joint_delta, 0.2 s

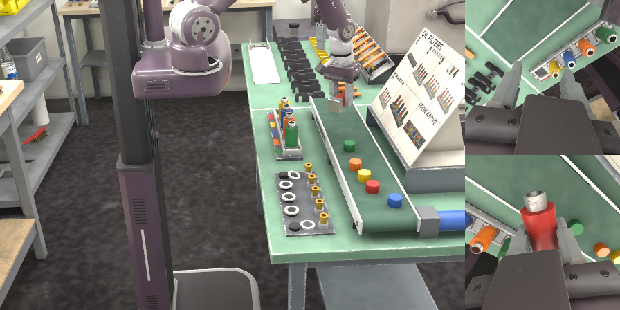R joints -23 51 12 88 -1 25 -23, 485 -6 1036, 7 3 -100, 73 -68 4, 39. L joints -6 31 5 104 0 40 -44, 465 144 1170, 0 0 -100, -77 -64 0, 57. Torso joints 914. Base. Camera 118 -1517 1683, 2 88 -47, 100 -4 -4

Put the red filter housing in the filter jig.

R473472517529527433654490 L500499500501500499500500 B500500500
